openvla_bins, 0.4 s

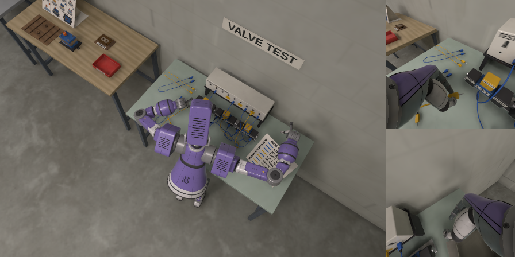R 638 27 2056, -42 -11 90, 89 12 43, 14, tips 15 27 124, 15 68 125, 7 43 74, -10 40 66. L -33 -172 2287, 46 42 78, 43 66 -61, 2, tips 15 -35 123, 17 -58 124, 7 -45 62, -10 -43 56. Base. Camera 2198, 2 -41 -91

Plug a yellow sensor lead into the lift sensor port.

128 128 128 128 128 128 37 128 128 128 128 128 128 128 128 128 128 128 128 176 117 160 115 103 49 0 128 128 128 128 128 128 128 128 128 128 128 128 128 128 128
